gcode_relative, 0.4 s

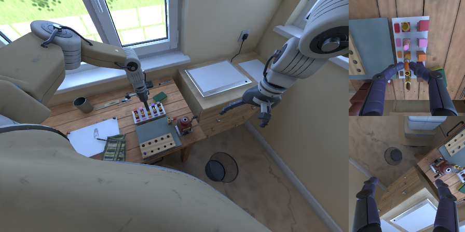R 390 -124 298, 0 0 -100, 0 100 0, 126, tips 0 -74 146, 0 74 147. L 421 344 97, 0 -4 -100, 73 68 -3, 7, tips 0 11 146, 0 -12 146. Base. Camera 83 27 672, 50 20 -84, 37 -93 0

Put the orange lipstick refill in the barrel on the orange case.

T2 G91 G1 X0.0 Y0.5 Z-5.8 A0.0 B0.0 C0.0 S0.0
